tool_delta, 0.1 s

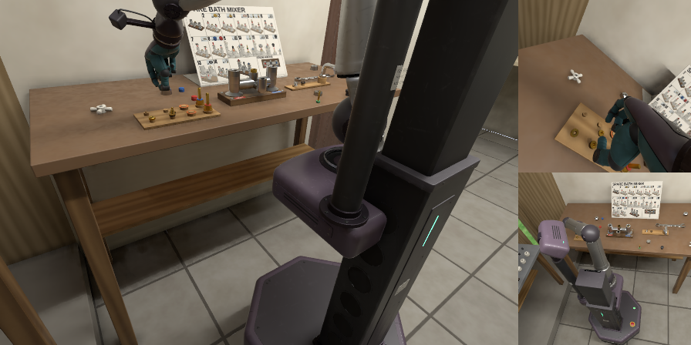R -246 224 739, 1 100 0, -57 0 82, 16, tips 17 25 106, 17 69 108, 6 43 74, -10 40 66, -22 39 59. Base. Camera 1151, 3 53 85, 100 -5 0

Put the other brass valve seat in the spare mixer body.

R530495528500501500501t500499500i501500499m500500500r500500499l501500500 B500500500
